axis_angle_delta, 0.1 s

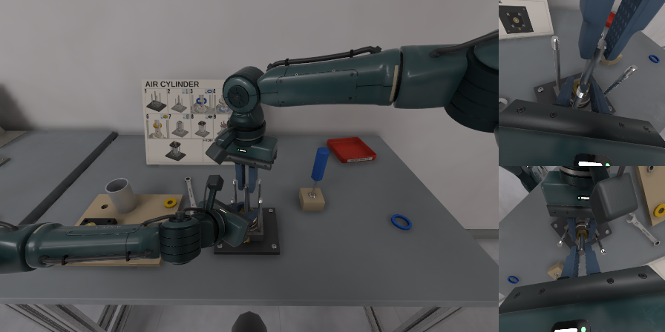R 467 5 169, 0 0 -100, 35 94 0, 13. L 467 6 85, 71 -50 -50, -58 -82 0, 30. Base. Head 0 38. Camera 116 0 496, 79 0 -62, 0 -100 0

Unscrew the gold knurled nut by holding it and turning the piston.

right position: 0.0 0.0 -0.1; rotation: 0.00 0.00 -1.00 31.0; gripper: 0.0
left position: 0.0 0.0 0.0; rotation: 0.26 0.97 0.01 0.2; gripper: 0.0
base: 0.0 0.0 0.0
head: 0.1 -0.1
